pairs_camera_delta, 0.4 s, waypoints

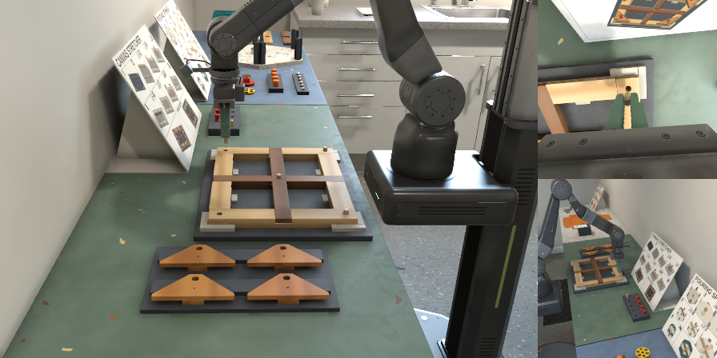R -102 -113 1349, -2 91 42, -3 -42 91, 9. Base. Camera 1396, 2 -91 -42

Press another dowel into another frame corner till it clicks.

position x=-3 y=+14 z=+8 grip=-9 | base forward=+0 left=+0 turn_left=+0.0
